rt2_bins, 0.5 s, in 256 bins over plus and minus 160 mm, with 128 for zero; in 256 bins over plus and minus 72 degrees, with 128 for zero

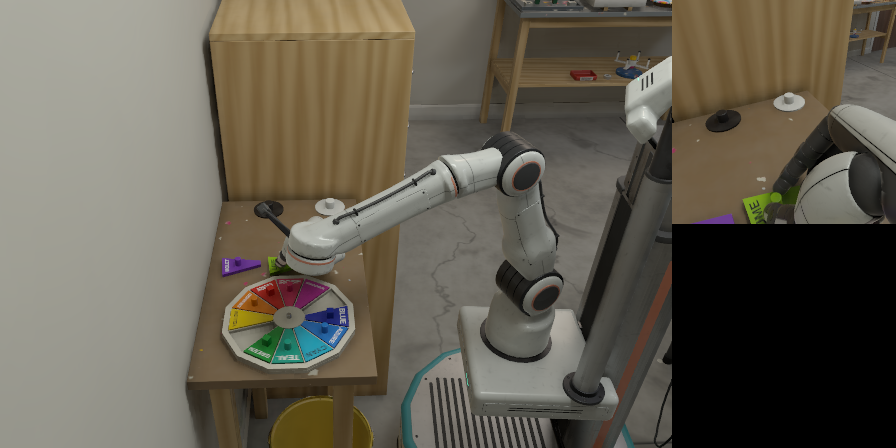R 609 17 30, 52 -33 -79, -53 -85 1, 1, tips 22 49 177, 23 81 179, 9 61 106, -14 57 94, -30 55 85. Camera 457 1069 881, 3 -81 -58, -100 -4 0

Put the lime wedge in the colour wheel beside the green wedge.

0 130 135 146 128 127 130 255 128 133 126 129 124 126 128 128 121 128 128 122 129 129 122
